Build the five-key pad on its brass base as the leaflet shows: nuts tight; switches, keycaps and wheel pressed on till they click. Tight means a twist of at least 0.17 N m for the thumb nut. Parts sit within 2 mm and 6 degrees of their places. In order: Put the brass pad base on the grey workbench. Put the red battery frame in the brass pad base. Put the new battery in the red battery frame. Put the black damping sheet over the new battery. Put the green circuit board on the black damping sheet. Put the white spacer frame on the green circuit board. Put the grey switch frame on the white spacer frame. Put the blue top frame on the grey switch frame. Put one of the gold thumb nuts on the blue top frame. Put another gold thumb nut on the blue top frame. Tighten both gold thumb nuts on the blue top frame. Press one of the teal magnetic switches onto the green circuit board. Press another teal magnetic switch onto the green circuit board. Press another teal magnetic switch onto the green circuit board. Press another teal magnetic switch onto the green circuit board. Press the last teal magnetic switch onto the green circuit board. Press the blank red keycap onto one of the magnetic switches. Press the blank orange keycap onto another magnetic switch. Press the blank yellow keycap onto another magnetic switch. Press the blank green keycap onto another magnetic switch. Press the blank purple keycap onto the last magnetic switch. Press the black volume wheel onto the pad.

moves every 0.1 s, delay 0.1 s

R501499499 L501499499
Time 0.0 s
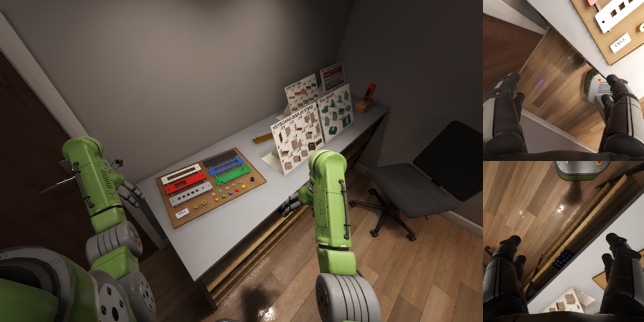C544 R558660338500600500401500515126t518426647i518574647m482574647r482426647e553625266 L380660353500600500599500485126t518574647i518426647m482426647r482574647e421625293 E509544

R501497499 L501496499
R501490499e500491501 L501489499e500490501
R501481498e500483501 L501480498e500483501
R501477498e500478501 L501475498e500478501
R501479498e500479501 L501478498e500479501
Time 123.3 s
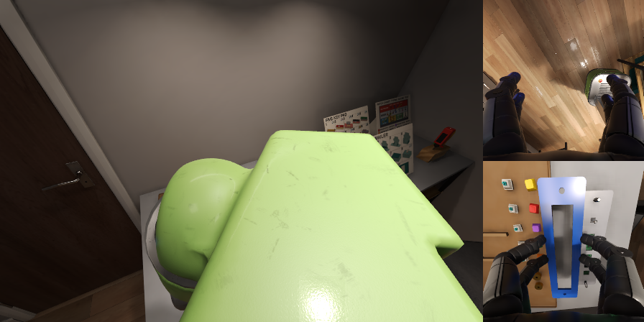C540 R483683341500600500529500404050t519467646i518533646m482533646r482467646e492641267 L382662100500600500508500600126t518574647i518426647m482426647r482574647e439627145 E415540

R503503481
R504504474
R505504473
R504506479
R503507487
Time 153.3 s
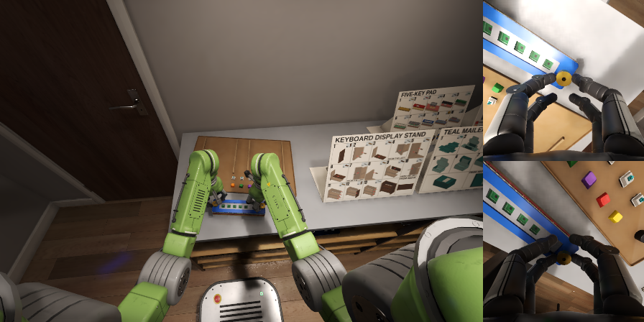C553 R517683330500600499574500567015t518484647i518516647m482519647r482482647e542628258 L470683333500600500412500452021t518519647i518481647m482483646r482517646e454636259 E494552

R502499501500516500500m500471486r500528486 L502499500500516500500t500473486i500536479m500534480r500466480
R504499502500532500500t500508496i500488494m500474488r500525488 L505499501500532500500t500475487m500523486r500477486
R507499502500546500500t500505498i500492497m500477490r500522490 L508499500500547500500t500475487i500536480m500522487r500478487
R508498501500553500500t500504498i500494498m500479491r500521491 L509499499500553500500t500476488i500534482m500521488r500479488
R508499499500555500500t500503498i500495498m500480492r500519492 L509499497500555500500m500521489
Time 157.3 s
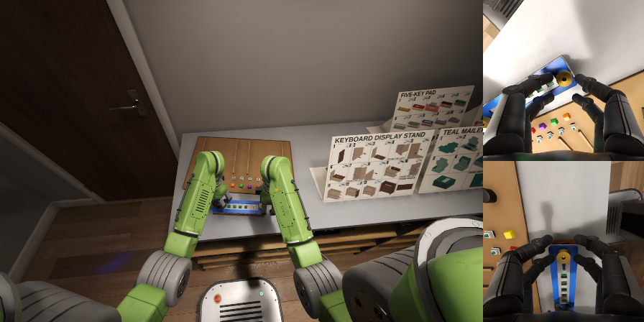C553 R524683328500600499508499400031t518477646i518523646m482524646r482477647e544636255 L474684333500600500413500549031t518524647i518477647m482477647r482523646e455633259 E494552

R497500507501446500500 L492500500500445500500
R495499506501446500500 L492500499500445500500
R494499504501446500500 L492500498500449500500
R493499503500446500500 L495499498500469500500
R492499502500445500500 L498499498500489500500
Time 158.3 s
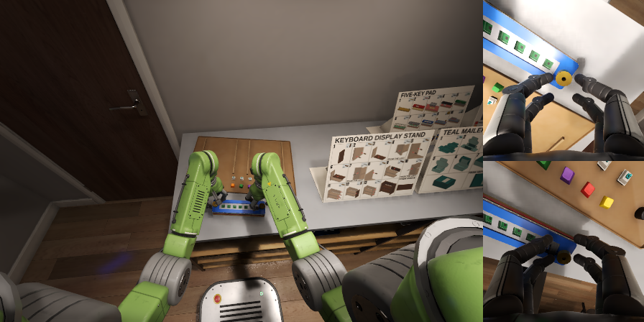C553 R518684331500600500585500552031t518477646i518523646m482524646r482477647e542627258 L469684333500600500412500452031t518524647i518477647m482477647r482523646e454638259 E494552

R499500498500489500500
hold
hold
Rt500502500i500498500m500498500r500503500 Lt500497500i500503500m500503500r500497500
Rt500505500i500496500m500492500r500505500 Lt500495500i500505500m500505500r500495500
Rm500491500 Lt500495500i500505500
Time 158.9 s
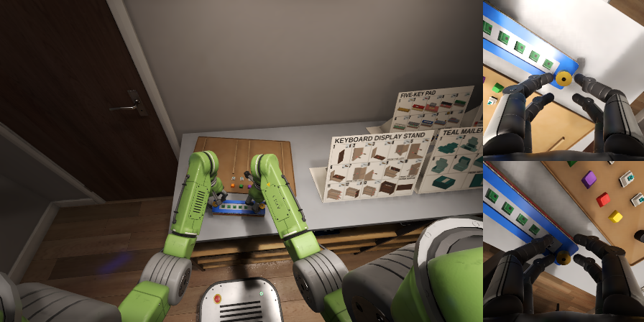C553 R517684330500600500574500567029t518478646i518523646m482523646r482478647e542625258 L469684333500600500412500452029t518523647i518478647m482478647r482522646e454638259 E494552

R500499499501502500500t500505500i500496500m500496500r500505500 L500499499500501501500t500495500i500505500m500505500r500495500
R500499500501507500500t500505500i500496500m500501500r500505500 L501499500500507501500t500495500i500505500m500505500r500495500
R501500500500515500500i500496500m500501500r500501500 L502500500500515500500t500495498i500509497m500508497r500492497
R504500502500532500500t500502500i500496500 L505500500500532499500t500485494i500523490m500521491r500480491
R507500502500547500500t500504498i500493498m500490497r500509497 L507500500500547500500t500477488i500534481m500530483r500470483
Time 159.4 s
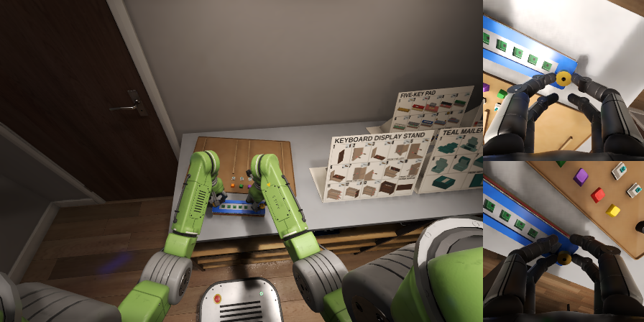C553 R517684331500600500585500553016t518485646i518517646m482520647r482482647e542626258 L470684334500600500405500468019t519517647i518482647m482487645r482513645e454638260 E494552

R509499501500553500500t500510495i500485493m500480492r500519492 L508499499500554500500i500533482m500524487r500476487
R509499499500554500500t500515492i500479489m500473488r500527487 L508499497500555500500t500477489i500532483m500519490r500481490
R508499497500555500500t500511495i500484492m500475489r500526488 L508499495500555500500t500479490i500531484m500518491r500482491
R508499496500555500500t500506497i500491496m500477490r500524489 L507499494500555500500t500479491i500531485m500517491r500483491
R506499494500554500500t500505498i500493497m500478491 L505499493500555500500t500480491i500530485m500516491r500484491
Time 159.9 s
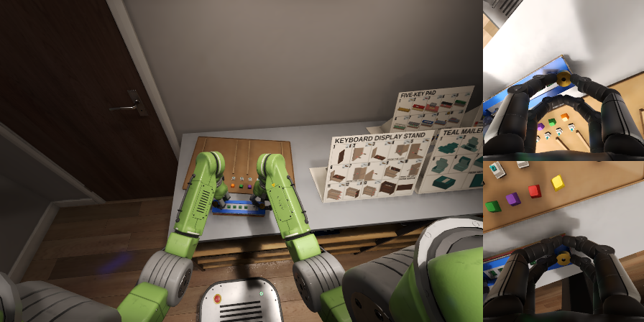C553 R522685331500600500590500457000t518493642i518505641m482517646r482483646e543630257 L474684332500600500423500564017t519516646i518483646m482495642r482505642e455635259 E494552

R505499493500554499500m500479491r500523490 L504499491500555500500t500481492i500529486m500515492r500484492
R504499492500555499500t500504499i500494498m500480492r500522491 L503499491500555499500t500482492i500528487m500514493r500486493
R503499491500555500500i500495498m500481492r500521491 L501499491500555499500i500527487m500513493r500487493
R501499491500554500500t500503499i500496499m500482493r500520492 L499499491500555500500t500483493i500526489m500512494r500487494
R500499491499554500500t500492504i500509505m500497501r500503500 L497499491500555500500i500525489r500488494
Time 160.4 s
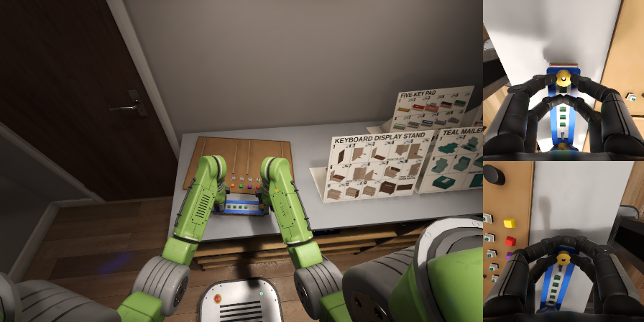C553 R524685327500600500509500400000t518493643i518505642m482517646r482483646e544635254 L476684329500600500516500599017t519516646i518483646m482495642r482506642e455632255 E494552

R498499491499554500500 L495499492500555500500t499484493m500511494
R496500491500555500500t500493503m500496500r500504500 L495499493500552500500i500524490m500511495r500489495
R494500492500555500500m500494499r500505499 L496500496500532500500t500484494i500523490m500510495r500490495
R494500494499554500500r500507499 L499499498500511500500t500485494
R493500496499554500500i500501500m500494498r500508498 Lm500509495
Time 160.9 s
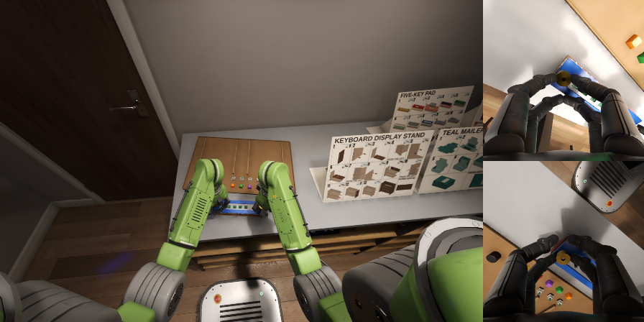C553 R522684324500600500420500440012t518485647i518514647m482518648r482481648e545640252 L474684326500600500582500557017t518517646i518483647m482495643r482506642e453628252 E494552

R492500497500555500500m500493498r500508498 L500500499i500522491m500509496r500491496
R492500498500555500500r500508497 Lt500486494i500521491m500508496r500492496
R493500500500551500500m500492498r500509497
R495500500500531500500m500491497r500510497 Lt500486495
R498500499500511500500r500510497 Li500520492r500492497
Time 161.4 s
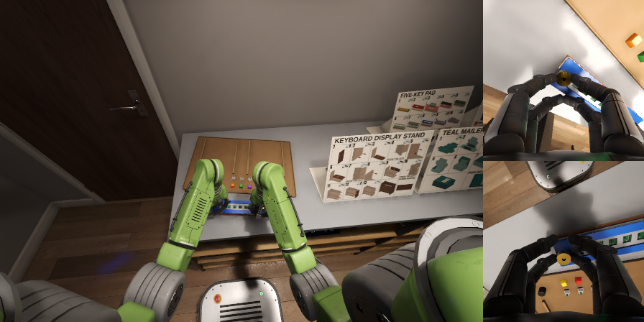C553 R518684323500600500405500532013t518485647i518514647m482518648r482482648e544644254 L474684326500600500582500557018t519517646i518483647m482494643r482506643e453628252 E494552

Rm500490496r500510496
Rr500511496
Rt500498500i500503500m500492496r500509496 Lt500490496i500515494m500505497r500495497
Rt500492500i500508500m500498497r500503497 Lt500497499i500505498m500502499r500498499
R500500499500499501500t500492500i500509500m500499497r500501496 L500499499500499500500t500501500i500499500m500499500r500501500
R501499499500492501500m500500497r500500497 L501500500500493500500t500501500i500499500m500499500r500501500
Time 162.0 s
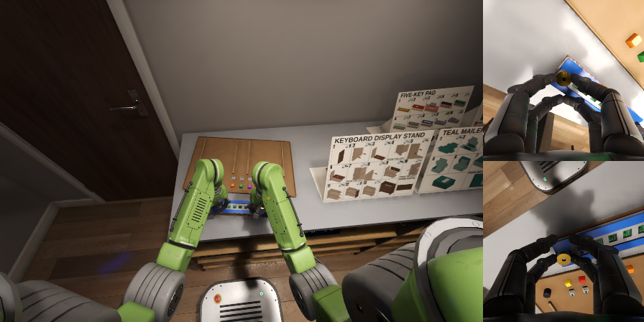C553 R518685323500600500407500536018t518483647i518517647m482518647r482482647e544645254 L474684326500600500582500557018t519517647i518483647m482494643r482506643e453628252 E494552

R502497499500483500500m500500498r500499498 L502500501500483500500t500502500i500498500m500498500r500502500
R505496499500467500500m500501499r500498499 L503499503501467500500t500502500i500498500m500498500r500502500
R507496499500453500500m500502500r500498500 L504499505501453500500t500506500i500495500m500492501r500508501
R508498500500447500500m500504502r500497501 L503500506500446500500m500488503r500512503
R508499502500445500500r500497502 L502500507500445500500i500497500m500488503r500512503
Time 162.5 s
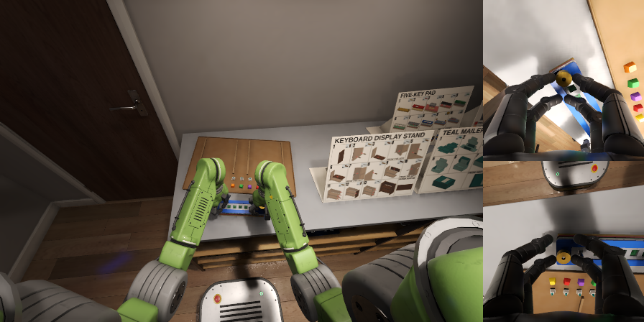C553 R520684323500600500401500490031t518477647i518524647m482520644r482480644e544643253 L475684327500600500548500588026t519521647i518479647m482490643r482510643e454631254 E494552

R507499503501446500500m500503502r500497502 L500499508500445500500t500500499m500491502r500509502
R506499504501446500500 L499499508500445500500t500499500m500495501r500505501
R505500506500446499500 L497499507500446500500m500497501
R503500507500446499500 L495499506500446500500r500502501
R501499507501445500500 L494499505500445500500
